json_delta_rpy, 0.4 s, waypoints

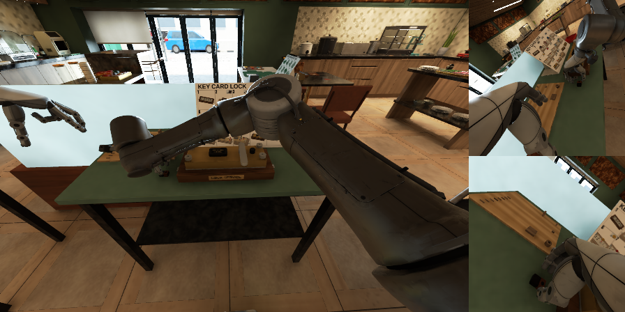R 597 246 41, 0 0 -100, 100 -1 0, 35, tips 14 25 134, 26 77 135, 7 77 135, -11 44 71. L 569 500 206, 0 0 -100, -70 71 0, 104, tips 9 11 133, 26 -112 135, 7 -113 135, -11 -43 71. Base. Camera 141 -1 440, 79 -5 -61, -6 -100 0

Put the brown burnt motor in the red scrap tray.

{"right": {"position": {"x": 0.2, "y": -0.6, "z": -24.4}, "rotation": {"roll": 0.0, "pitch": -0.1, "yaw": -0.7}, "thumb": {"thumb_x": 0.0, "thumb_y": 0.6, "thumb_z": 0.0}, "ring": {"ring_x": 0.0, "ring_y": 0.0, "ring_z": 0.1}}, "left": {"position": {"x": 0.2, "y": 0.1, "z": -0.2}, "thumb": {"thumb_x": 0.5, "thumb_y": 0.1, "thumb_z": 0.1}, "index": {"index_x": 0.2, "index_y": 0.3, "index_z": -0.4}, "middle": {"middle_x": 0.0, "middle_y": 0.5, "middle_z": 0.0}, "ring": {"ring_x": 0.0, "ring_y": 0.0, "ring_z": 0.1}}, "base": {"forward": 0.1, "left": 0.0, "turn_left": 0.0}}
